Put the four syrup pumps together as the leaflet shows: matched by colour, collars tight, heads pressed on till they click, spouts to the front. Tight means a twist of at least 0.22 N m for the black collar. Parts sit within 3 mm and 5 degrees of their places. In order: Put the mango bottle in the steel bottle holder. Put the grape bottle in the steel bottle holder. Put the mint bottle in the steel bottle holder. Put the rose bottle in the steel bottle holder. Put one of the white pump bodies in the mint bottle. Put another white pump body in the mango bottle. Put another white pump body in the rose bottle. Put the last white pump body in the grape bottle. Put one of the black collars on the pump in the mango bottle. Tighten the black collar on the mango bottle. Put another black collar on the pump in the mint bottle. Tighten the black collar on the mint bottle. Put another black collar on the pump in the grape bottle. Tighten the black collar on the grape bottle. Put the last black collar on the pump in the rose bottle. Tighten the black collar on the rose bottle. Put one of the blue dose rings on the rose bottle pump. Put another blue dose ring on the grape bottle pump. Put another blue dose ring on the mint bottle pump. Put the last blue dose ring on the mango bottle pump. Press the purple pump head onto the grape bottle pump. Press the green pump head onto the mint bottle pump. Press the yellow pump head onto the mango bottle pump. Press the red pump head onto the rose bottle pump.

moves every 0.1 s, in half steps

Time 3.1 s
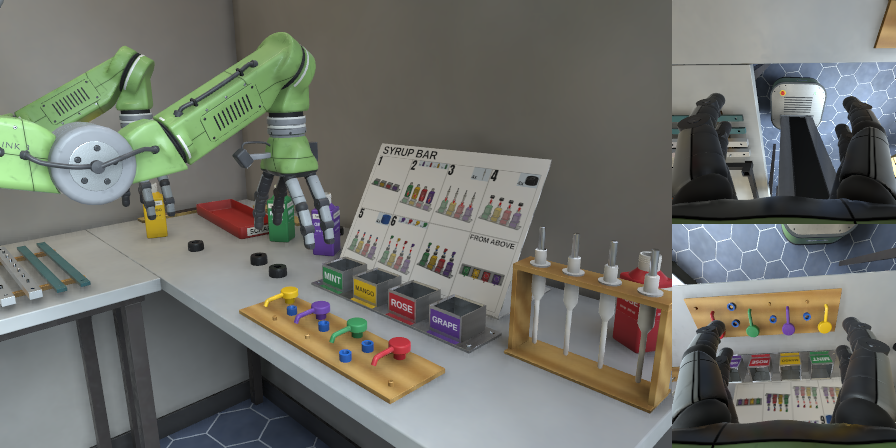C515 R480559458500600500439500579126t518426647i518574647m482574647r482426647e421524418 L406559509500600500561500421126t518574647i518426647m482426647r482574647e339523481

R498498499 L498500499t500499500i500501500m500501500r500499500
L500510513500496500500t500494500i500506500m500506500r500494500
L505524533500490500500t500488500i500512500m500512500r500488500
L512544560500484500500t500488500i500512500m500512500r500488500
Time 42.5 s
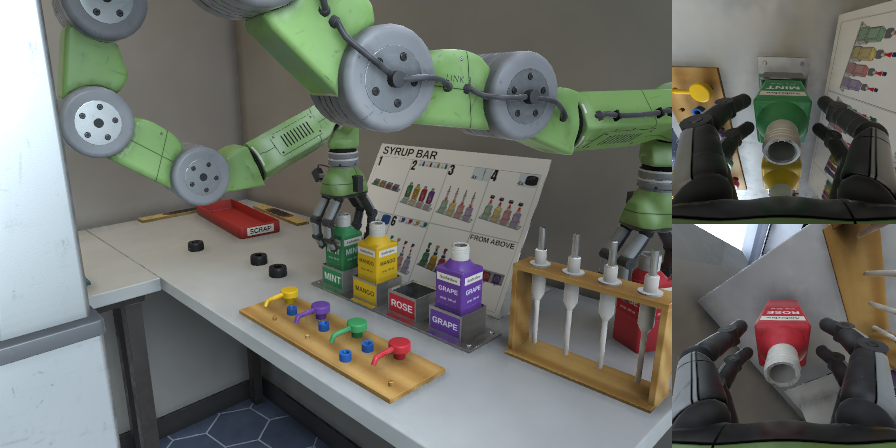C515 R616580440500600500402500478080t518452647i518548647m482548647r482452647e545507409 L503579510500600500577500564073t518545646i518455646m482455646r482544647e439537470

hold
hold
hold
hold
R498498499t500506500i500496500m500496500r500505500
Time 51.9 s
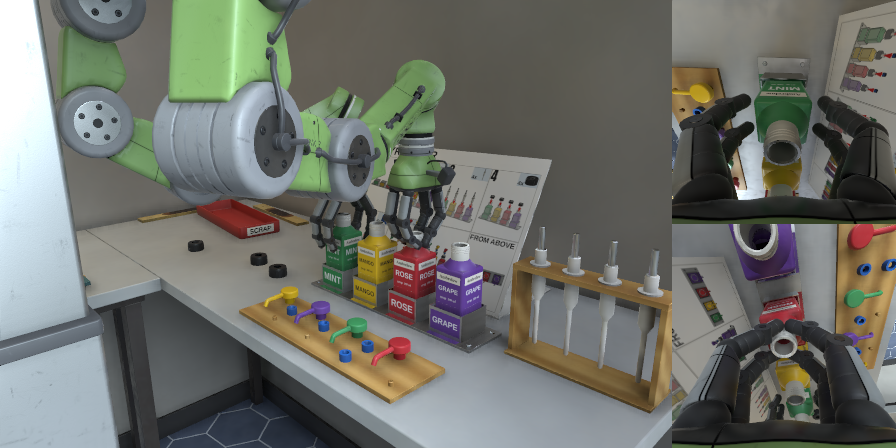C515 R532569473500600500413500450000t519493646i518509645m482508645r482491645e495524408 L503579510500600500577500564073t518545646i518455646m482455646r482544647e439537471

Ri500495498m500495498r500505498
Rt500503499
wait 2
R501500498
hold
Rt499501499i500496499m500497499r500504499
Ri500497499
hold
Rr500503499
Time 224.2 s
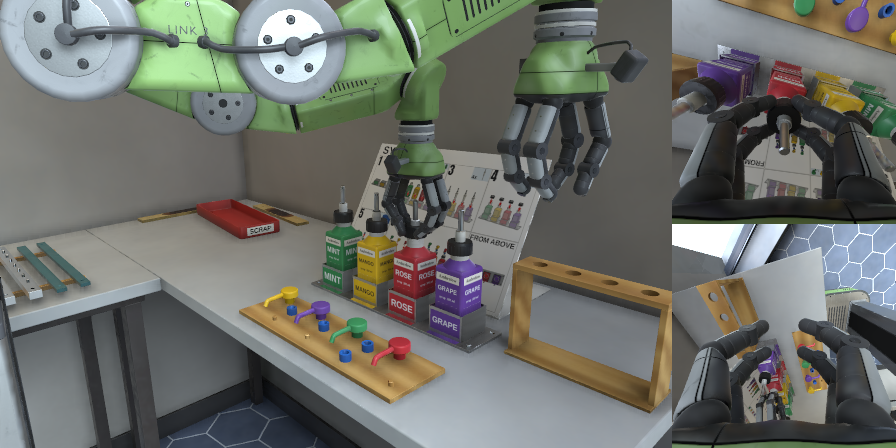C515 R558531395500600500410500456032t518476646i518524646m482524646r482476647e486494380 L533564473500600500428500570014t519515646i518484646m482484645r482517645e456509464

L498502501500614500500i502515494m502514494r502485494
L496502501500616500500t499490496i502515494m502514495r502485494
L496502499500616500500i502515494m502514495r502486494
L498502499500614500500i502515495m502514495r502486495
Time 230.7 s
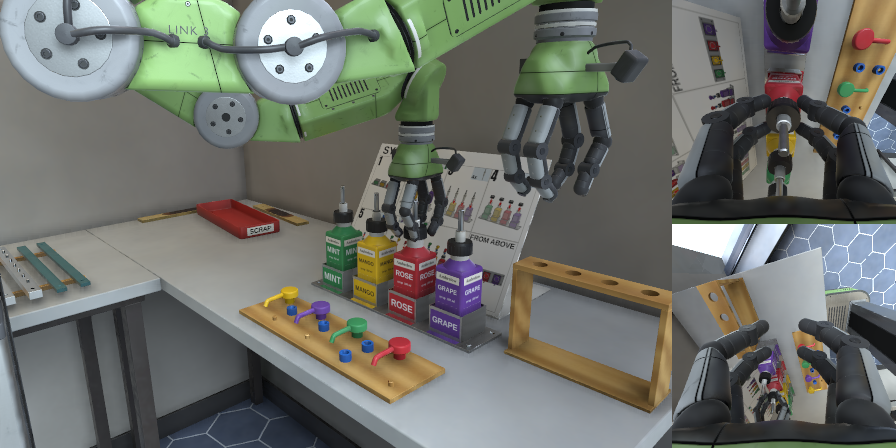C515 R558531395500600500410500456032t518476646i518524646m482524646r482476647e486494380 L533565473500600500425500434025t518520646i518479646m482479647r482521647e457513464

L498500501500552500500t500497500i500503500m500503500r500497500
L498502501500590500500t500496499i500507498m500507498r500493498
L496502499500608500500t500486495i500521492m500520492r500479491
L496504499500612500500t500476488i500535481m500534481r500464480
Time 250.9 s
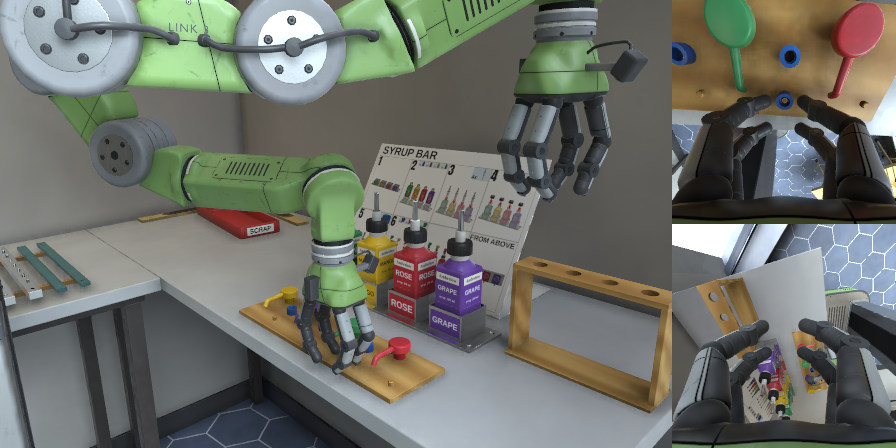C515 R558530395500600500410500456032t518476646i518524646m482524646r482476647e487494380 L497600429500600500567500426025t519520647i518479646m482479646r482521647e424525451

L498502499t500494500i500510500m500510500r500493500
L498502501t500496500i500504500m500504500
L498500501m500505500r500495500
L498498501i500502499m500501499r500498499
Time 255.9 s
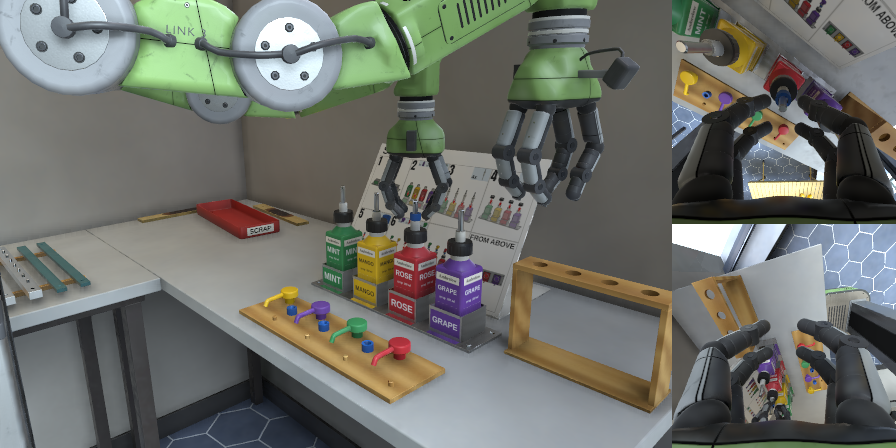C515 R557532397500600500410500456029t518478646i518523646m482522646r482478646e485495380 L532555469500600500595500470028t519522646i518478647m482478647r482521646e455504462

R448548543501496502500t500501500i500499500m500499500r500502500 L493446504r500501500
R434562554502488509500i500502501m500502501r500497501e465536506 L488446513500496500500
R429570558504476516500t500496501i500505502r500493502e469524506 L473452534500490500500e503486505
R428572560506468523500m500503501 L454460557500484500500
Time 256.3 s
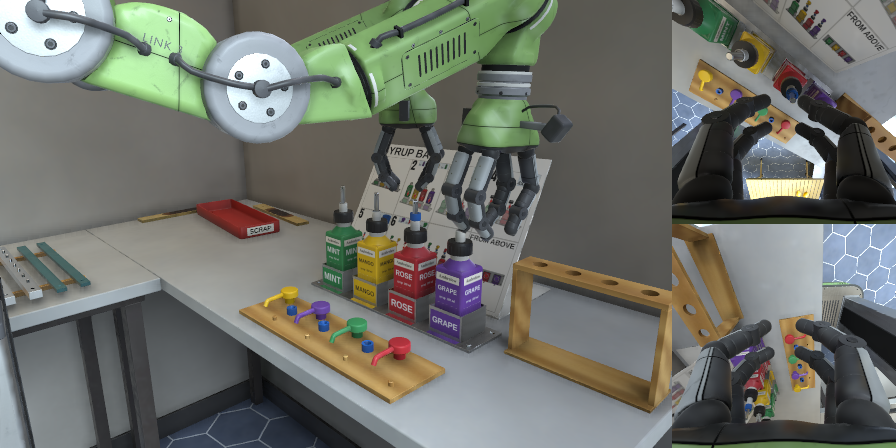C515 R542547409492600501417494445027t518479646i518521646m482521646r482479646e477502381 L528542474501600501597500475028t519522646i518477647m482478647r482522646e454500463

R429574558509460528500 L440462576498480501500
R431570557512456531500 L433460585499478502500
R432568555518454532500 L433462585499476502500
R432568555522454531500 L438464578499478502500
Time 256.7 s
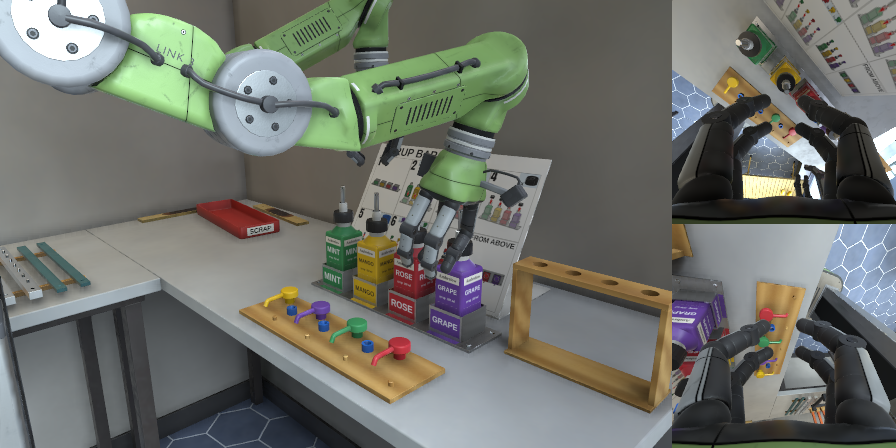C515 R527563422468595504443484420028t518478646i518522646m482521646r482478646e477506384 L514534492501600499600499491028t519522646i518477647m482478647r482522646e445498469

R434568556525454530500 L450470563501482502500
R436568556526456531500 L465480542501488502500
R436568556529460529500e522514525 L481490522
R441566553529464527500e521520527 L494496507499498502500
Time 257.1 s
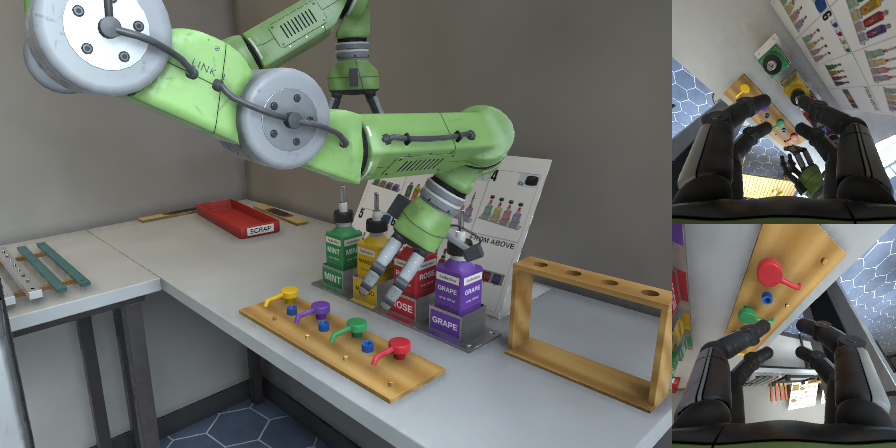C515 R512578434445584507475491404028t518478646i518522646m482521646r482478646e481510389 L508530500501600500600499498028t519522646i518477647m482478647r482522646e441495472

R455560541523472519500e513520514 Le496470499
R470550525517482511500e514522517
R486532513511492505500e510512509
R493522502
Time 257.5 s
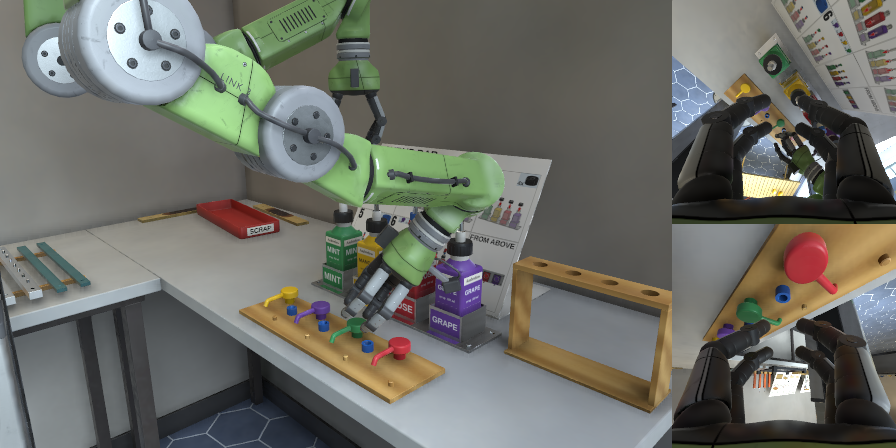C515 R506588439437578508487500401028t518478646i518522646m482521646r482478646e484514393 L509530500500600500600500499028t519522646i518477647m482478647r482522646e440491472

R500510500
R501506498
hold
hold
hold
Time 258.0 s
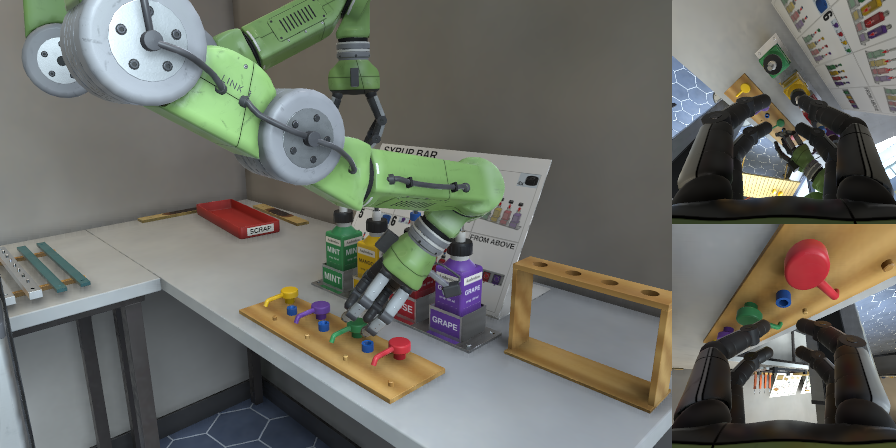C515 R506589439438578508487500401028t518478646i518522646m482521646r482478646e485515393 L509530500500600500600500499028t519522646i518477647m482478647r482522646e440491472

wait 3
L499500498
R498500499
hold
hold
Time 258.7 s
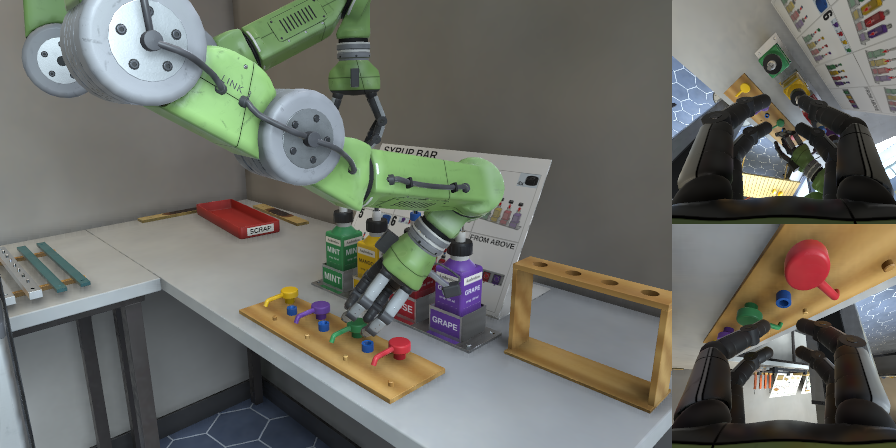C515 R506589439438578508487500401028t518478646i518522646m482521646r482478646e485515393 L509531499500600500600500499028t519522646i518477647m482478647r482522646e440492472

hold
R498514499
R500530500
R501536498
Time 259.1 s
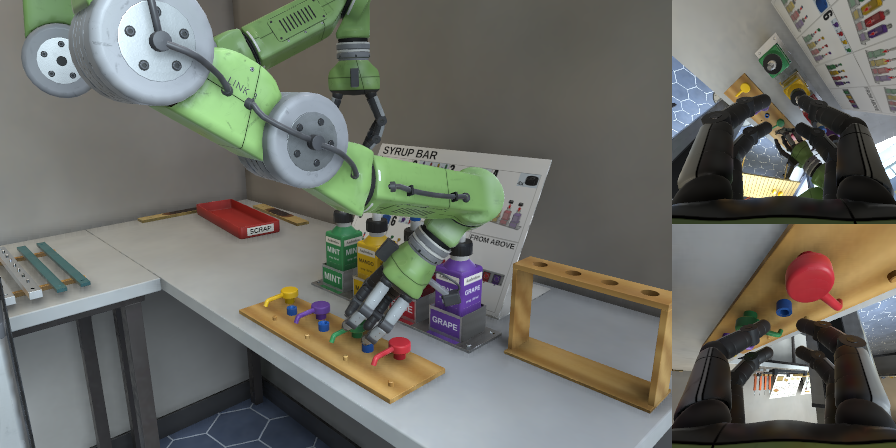C515 R506592439438578508487500401028t518478646i518522646m482521646r482478646e486516394 L509530499500600500600500499028t519522646i518477647m482478647r482522646e440492472

R501532498
R499520498
hold
hold
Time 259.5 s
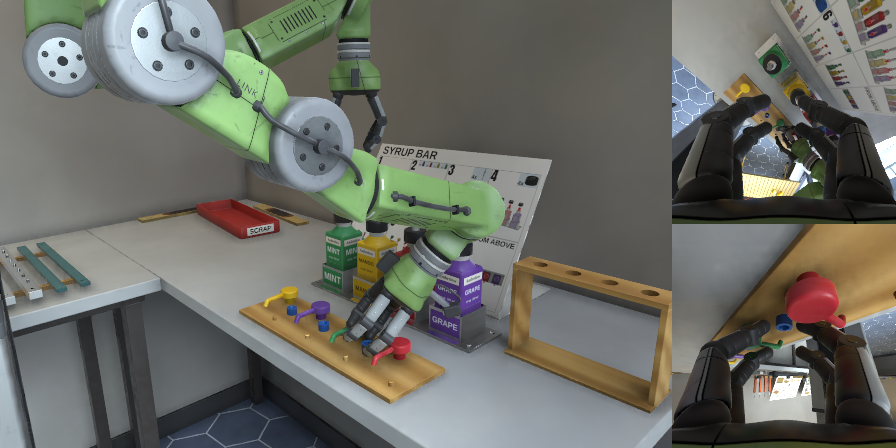C515 R507597439438578508487500401028t518478646i518522646m482521646r482478646e487517394 L509531499500600500600500499028t519522646i518477647m482478647r482522646e440492472

R498500499t500502500i500498500m500498500r500502500
Rt500508500i500492500m500492500r500508500
R498502499t500504500i500498500m500498500r500502500
Rt500501500i500497500m500498500r500502500
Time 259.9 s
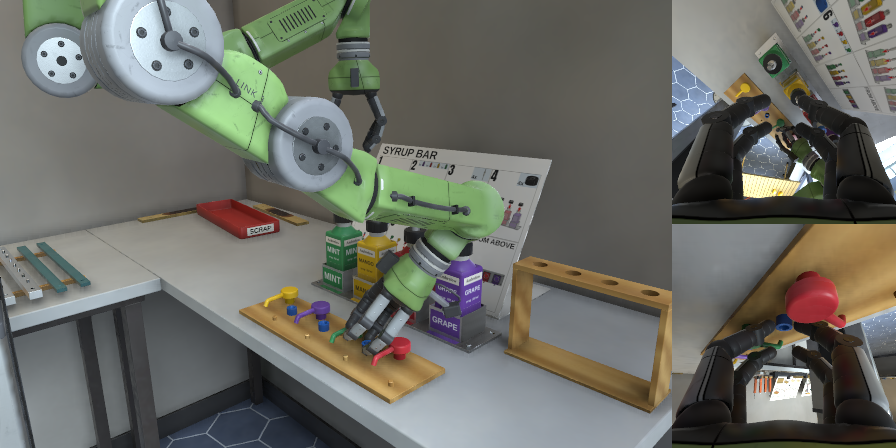C515 R506597439438578508487500401020t518483646i518519647m482517646r482483646e487517395 L509530499500600500600500499028t519522646i518477647m482478647r482522646e440492472

Rt500501499i500496499m500497499r500502499
R498498499t500501500
R498482499
R502460501500502500500m500499500
R517436507500504500500
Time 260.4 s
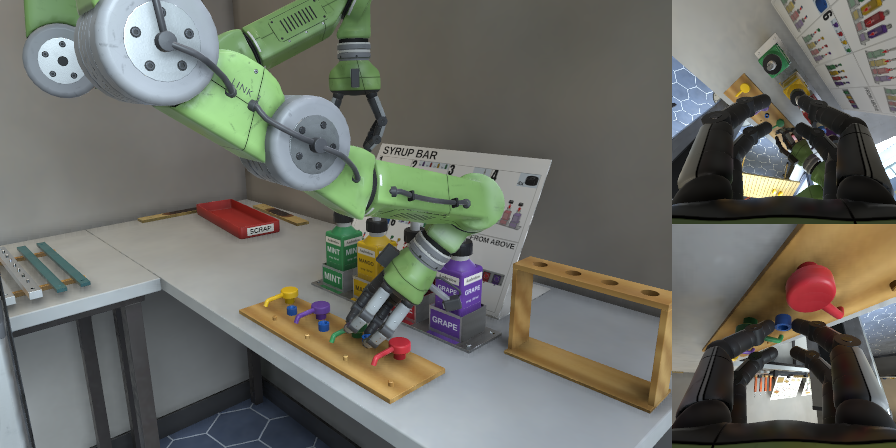C515 R507593440438578509486500401017t518483646i518516646m482515646r482484645e486516394 L509531499500600500600500499028t519522646i518477647m482478647r482522646e440492472

R535418515500504500500t500501499
R550404521500506500500r500501500
R557396525500508500500
R559396528499510502500
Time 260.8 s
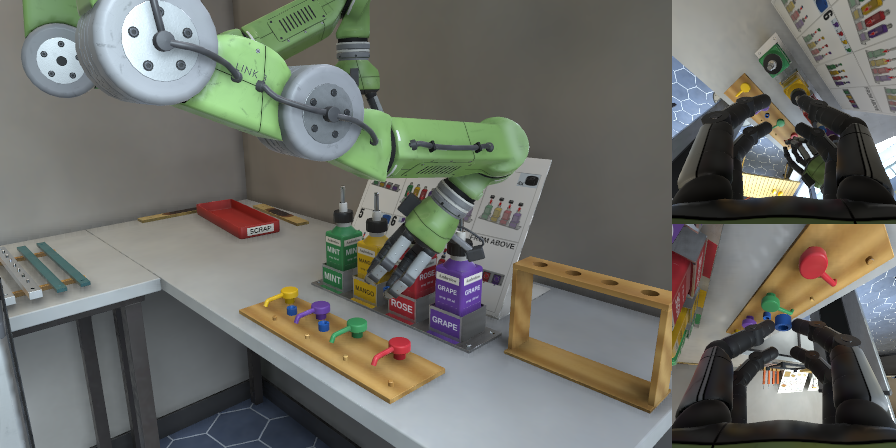C515 R517573444439579512481500402017t518483646i518516646m482515646r482485645e491508396 L509530499500600500600500499028t519522646i518477647m482478647r482522646e440492472

R561398526499512502500t500501500
R563400527499512502500
R565402527500510500500
R569412529500508500500
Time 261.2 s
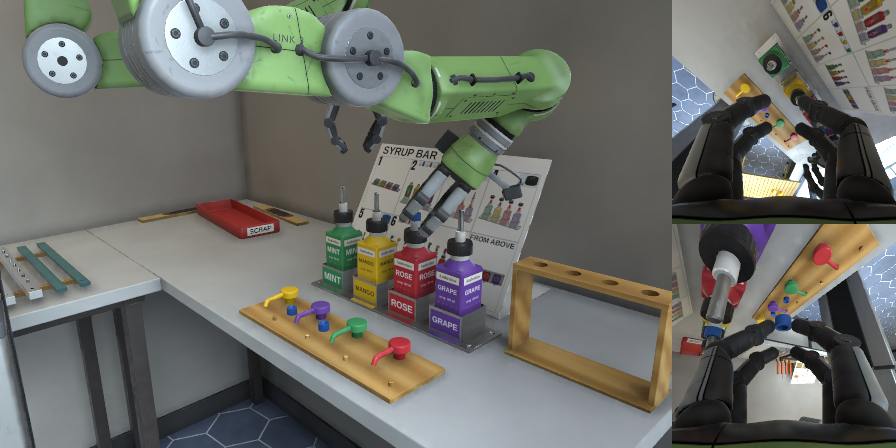C515 R531552450440578517473500404017t518483646i518516646m482515646r482485645e502494401 L509531499500600500600500499028t519522646i518477647m482478647r482522646e440492472

R571426529500506500500
R560454524
R541482516
R521502508
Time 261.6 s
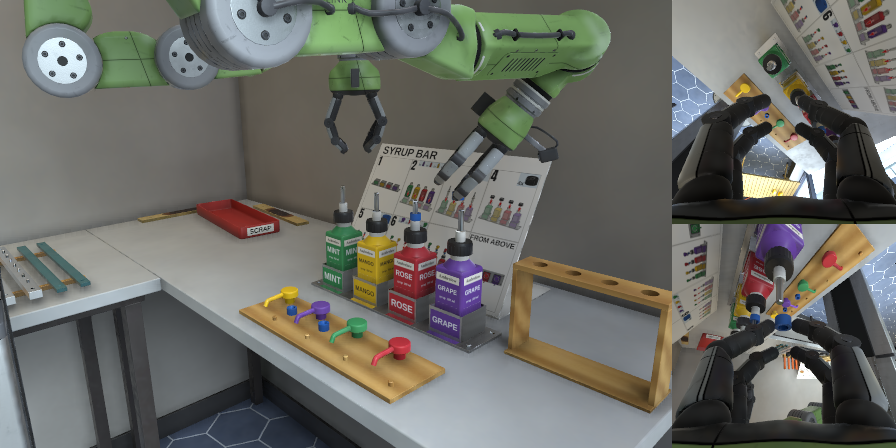C515 R544541455440578518470499405017t518483646i518516646m482515646r482485645e515483406 L509531499500600500600500499028t519522646i518477647m482478647r482522646e440492472

R504512501
R497512497
R495508496
hold
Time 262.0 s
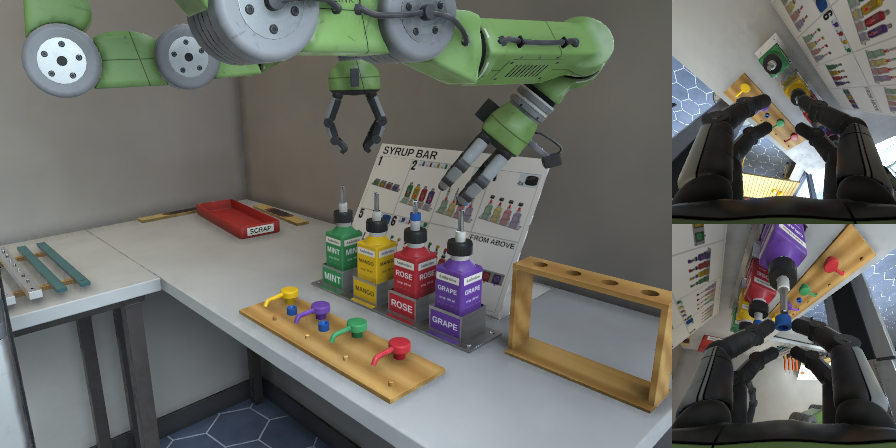C515 R545544456440578518470500405017t518483646i518516646m482515646r482485645e516485407 L509530499500600500600500499028t519522646i518477647m482478647r482522646e440492472

hold
hold
R499506498
R499516496
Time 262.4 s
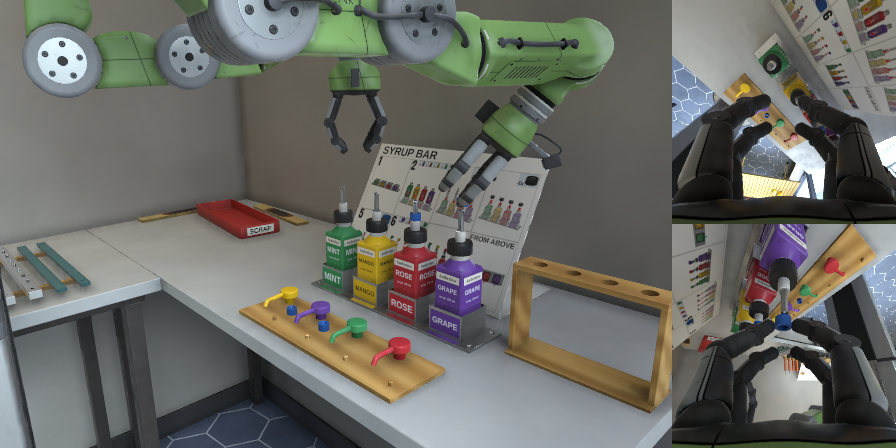C515 R546545456440578519470500405017t518483646i518516646m482515646r482485645e516486407 L509531499500600500600500499028t519522646i518477647m482478647r482522646e440492472

R497526495
R497532495
R497536497
R498534499
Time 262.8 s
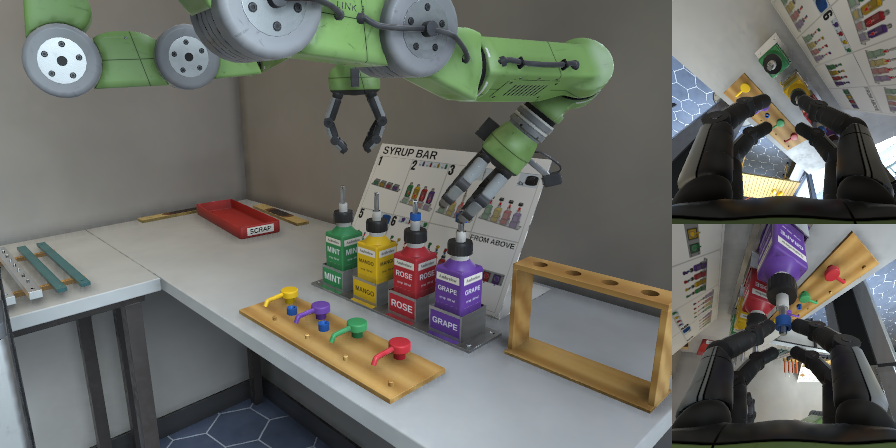C515 R546552455440578518470500405017t518483646i518516646m482515646r482485645e516490407 L509531499500600500600500499028t519522646i518477647m482478647r482522646e440492472

R498520499
R496506499
hold
hold
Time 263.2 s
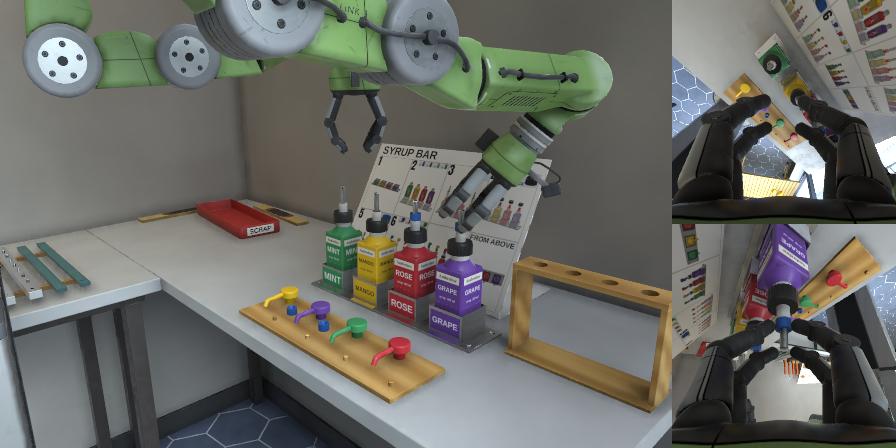C515 R546555455440578519470500405016t518483646i518516646m482515646r482485645e516491407 L509531499500600500600500499028t519522646i518477647m482478647r482522646e440492472

hold
hold
Rr500499500
R498496499t500498501i500502501m500503501r500496501
Rt500495501i500506501m500507501r500493501
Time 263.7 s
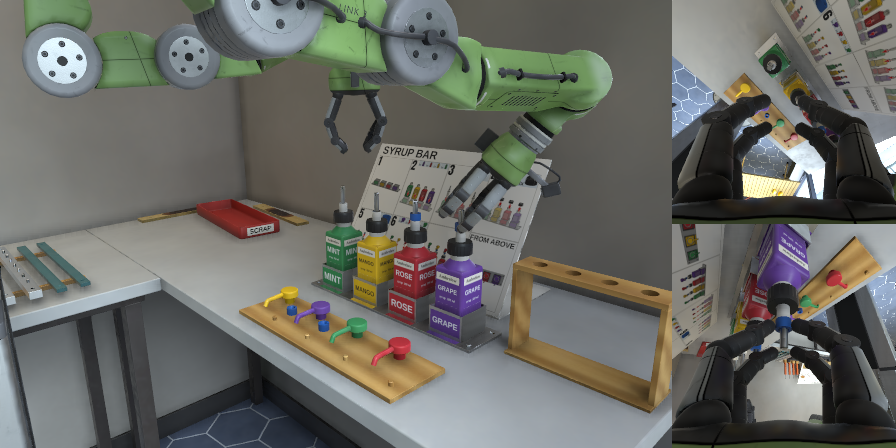C515 R546555455440578519470500405016t518483646i518516646m482515646r482485645e516491407 L509531499500600500600500499028t519522646i518477647m482478647r482522646e440492472

R497494497t500494501i500507501m500507501r500493501
Rt500496500i500505500
Rm500503500
hold
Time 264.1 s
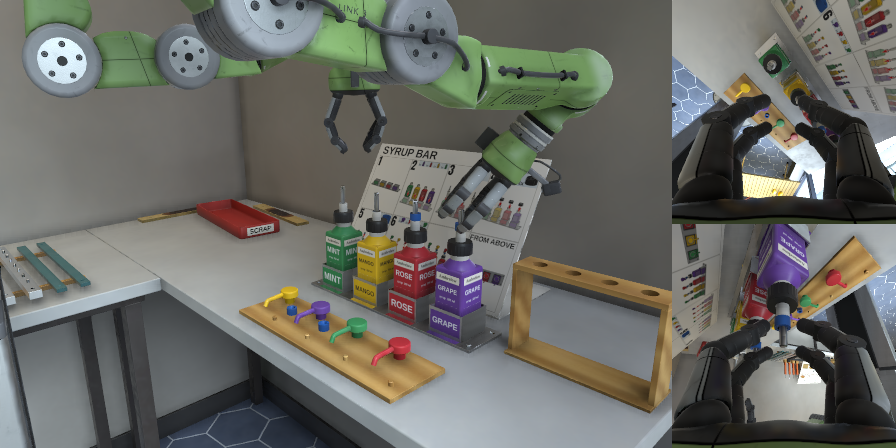C515 R546554455440578519470500405028t518478647i518522647m482522647r482478647e516491407 L509531499500600500600500499028t519522646i518477647m482478647r482522646e440492472

hold
L484518489494500500500i500501500
R496498499 L471542477485498500500
L456568464478498498500
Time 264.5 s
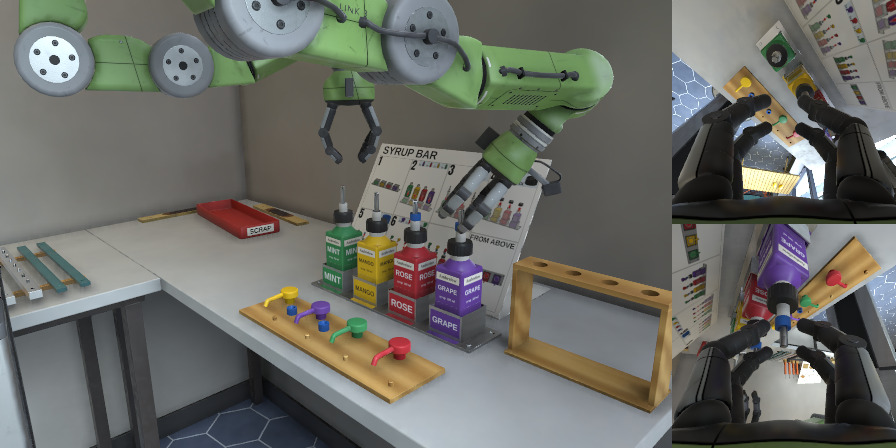C515 R546554455440578519470500405028t518478647i518522647m482523647r482478647e516491407 L505537496500600493600500500028t519522646i518478647m482478647r482522646e437495471

L444584456471498498500
L439594451469498499500
L440596449469496499500
L438598448466496501500e446548484
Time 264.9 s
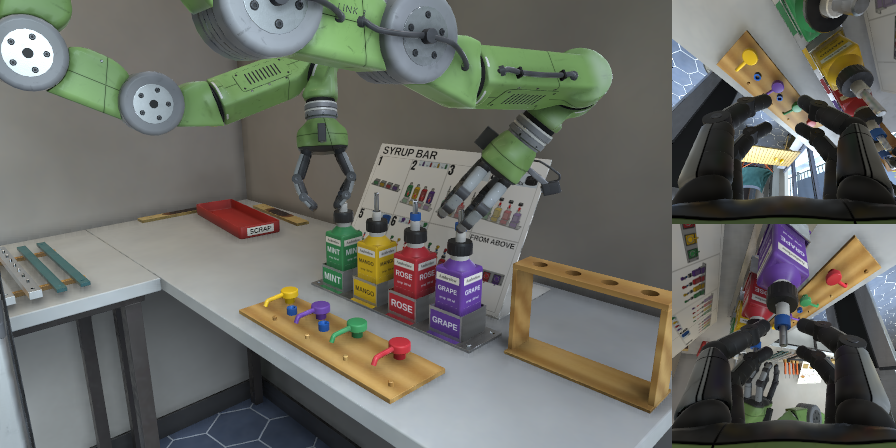C515 R546554455440578519470500405028t518478647i518522647m482523647r482478647e516491407 L492557485502595470600499502028t519522646i518478647m482478647r482522646e425508468

L438598448466498501500
L440598449467498499500
L443594452469498499500
L454580464477498500500
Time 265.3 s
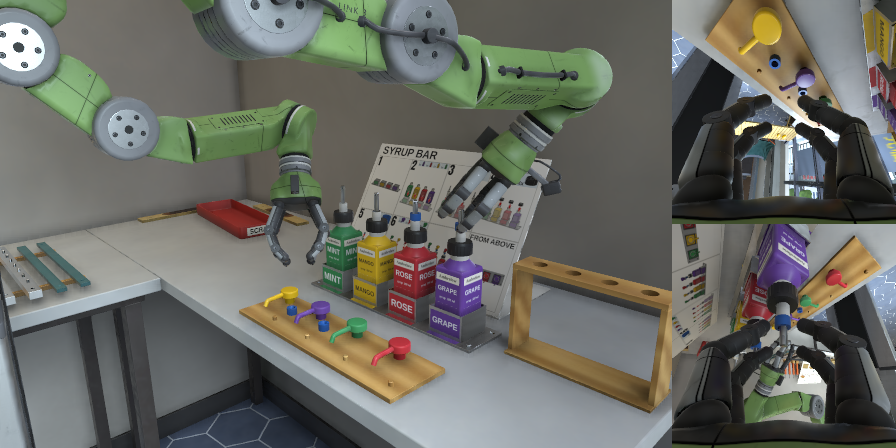C515 R546554455440578519470500405028t518478647i518522647m482523647r482478647e516491407 L480578474502586448600500503028t519522646i518478647m482478647r482522646e415517464

L468566474484498499500
L485544487
L495526496
L498512499
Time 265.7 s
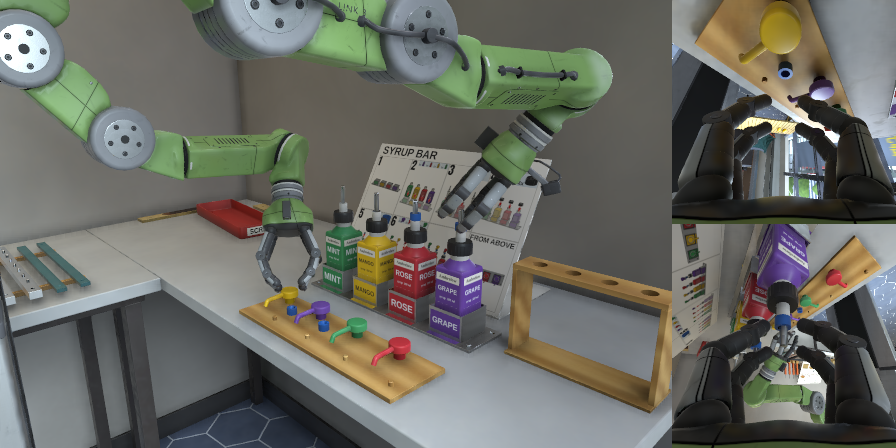C515 R546554455440578519470500405028t518478647i518522647m482523647r482478647e516491407 L477587471502583444600500504028t519522646i518478647m482478647r482522646e413521464

L498506499
hold
hold
hold
L498520499
